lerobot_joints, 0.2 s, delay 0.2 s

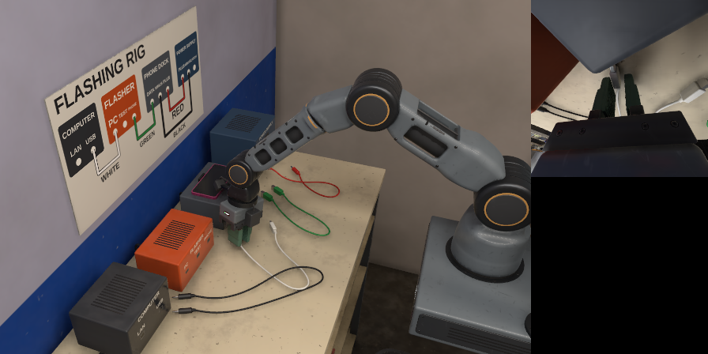R joints -3 53 82 11 42 19, 605 52 26, 6 13 -99, -39 -91 -14, 18. Torso joints 499. Base. Camera 207 938 871, 29 -77 -57, -94 -35 0
{"j1.pos": -3.0, "j2.pos": 52.9, "j3.pos": 81.9, "j4.pos": 10.6, "j5.pos": 42.1, "j6.pos": 18.5, "grip.pos": 19, "t1.pos": 499.3, "forward.pos": 0.0, "left.pos": 0.0, "turn_left.pos": 0.0}

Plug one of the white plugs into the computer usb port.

{"j1.pos": -2.1, "j2.pos": 52.5, "j3.pos": 83.0, "j4.pos": 10.8, "j5.pos": 41.6, "j6.pos": 17.4, "grip.pos": 19, "t1.pos": 499.3, "forward.pos": 0.0, "left.pos": 0.0, "turn_left.pos": 0.0}
